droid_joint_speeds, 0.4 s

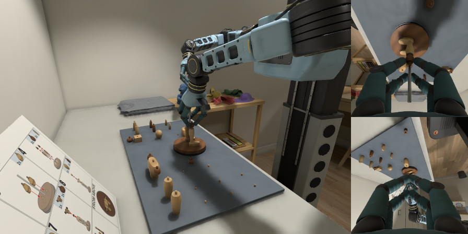R joints 62 99 -71 124 -54 57 25, 381 -264 1005, 16 65 -74, -97 24 0, 0, tips 19 -5 129, 19 5 130, -19 5 130, -19 -5 130. L joints 89 35 -105 104 -90 55 78, 453 30 911, 6 -34 -94, 98 18 0, 13, tips 19 15 131, 19 -14 131, -19 -7 129, -19 7 129. Torso joints 719. Base. Camera 634 685 1165, -18 -93 -34, -98 19 -2

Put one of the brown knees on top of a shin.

[0.00, 0.00, 0.00, 0.00, 0.00, 0.00, 0.00, 1.00, 0.000, 0.000, 0.000, 0.000, 0.000, 0.000, 0.000, 0.000, 0.000, 0.000, 0.000, 0.000, -0.02, -0.01, -0.01, -0.01, -0.01, -0.01, 0.00, 0.90, 0.000, 0.010, 0.005, 0.000, -0.018, 0.007, 0.000, -0.005, 0.002, 0.000, 0.000, 0.000, 0.000, 0.000, 0.000, 0.000]
